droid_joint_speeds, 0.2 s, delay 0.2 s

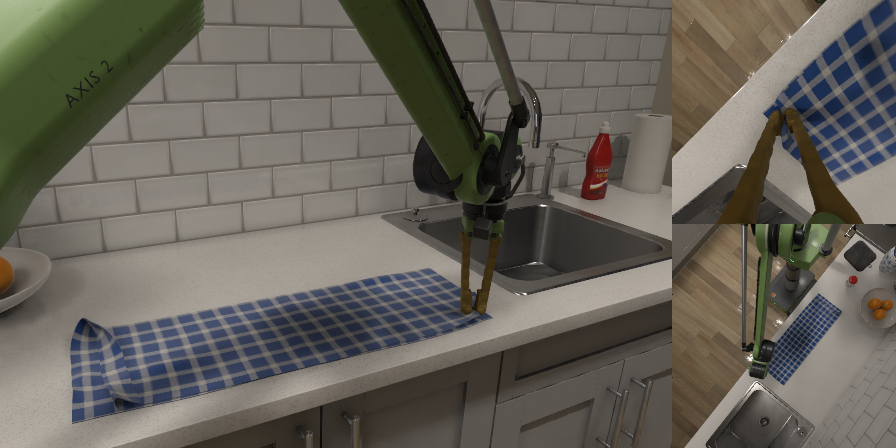R joints -25 53 129 0 89 -35, 823 363 929, 0 0 -100, -87 50 0, 3. Torso joints 359. Camera 251 -263 1352, 42 85 -33, 90 -44 1

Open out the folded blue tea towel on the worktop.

[-0.02, -0.09, -0.14, 0.00, 0.01, 0.02, 1.00, 0.000]
